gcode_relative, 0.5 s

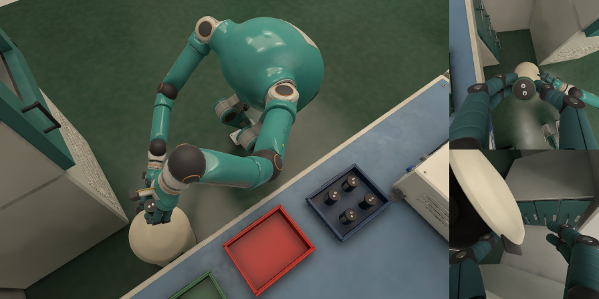R 727 183 519, 62 69 -36, 26 26 93, 76, tips 0 -48 145, 12 45 147, -12 45 147. L 702 355 927, 46 -19 -87, -25 -97 8, 26, tips 0 23 145, 12 -18 146, -12 -22 146. Camera 661 630 1608, -26 -39 -88, -82 57 -1

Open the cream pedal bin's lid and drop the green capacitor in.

T1 G91 G1 X-19.8 Y80.1 Z62.8 A4.6 B-4.2 C-0.6 S73.4
T1 M100 (thumb) 0.0 1.3 -0.1
T2 G91 G1 X0.0 Y0.1 Z0.0 A0.0 B0.0 C0.0 S11.3
